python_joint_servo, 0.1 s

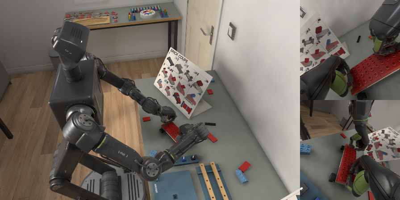R joints 50 21 -48 69 83 -83 -72, 497 -73 57, -1 3 -100, -22 97 4, 0, tips 17 37 107, 18 58 108, 6 43 74, -10 40 66, -22 39 60. L joints 34 18 -63 109 -2 -103 83, 446 68 50, 7 0 -100, -91 -42 -6, 0, tips 18 -38 106, 19 -56 107, 6 -44 75, -10 -40 66, -21 -39 60. Torso joints 464. Base. Camera 260 -811 1061, 7 73 -68, 99 -14 -5
right.servo_j([0.864, 0.364, -0.841, 1.197, 1.456, -1.443, -1.263])
right.gripper.move(0.000)
right.move_thumb(0.017, 0.037, 0.107)
right.move_index(0.018, 0.058, 0.108)
right.move_middle(0.006, 0.043, 0.074)
right.move_ring(-0.010, 0.040, 0.066)
right.move_little(-0.022, 0.039, 0.060)
left.servo_j([0.588, 0.317, -1.091, 1.896, -0.040, -1.803, 1.454])
left.gripper.move(0.000)
left.move_thumb(0.018, -0.038, 0.106)
left.move_index(0.019, -0.056, 0.107)
left.move_middle(0.006, -0.044, 0.075)
left.move_ring(-0.010, -0.040, 0.066)
left.move_little(-0.021, -0.039, 0.060)
torso.move(0.464)
base.move(0.000, 0.000, 0.000)

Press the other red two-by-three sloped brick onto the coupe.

right.servo_j([0.862, 0.360, -0.843, 1.183, 1.455, -1.438, -1.274])
right.gripper.move(0.003)
right.move_thumb(0.016, 0.032, 0.110)
right.move_index(0.018, 0.057, 0.108)
right.move_middle(0.006, 0.043, 0.075)
right.move_little(-0.021, 0.039, 0.059)
left.servo_j([0.580, 0.317, -1.095, 1.877, -0.044, -1.784, 1.458])
left.gripper.move(0.001)
left.move_thumb(0.018, -0.037, 0.106)
left.move_index(0.018, -0.056, 0.108)
left.move_little(-0.021, -0.039, 0.059)
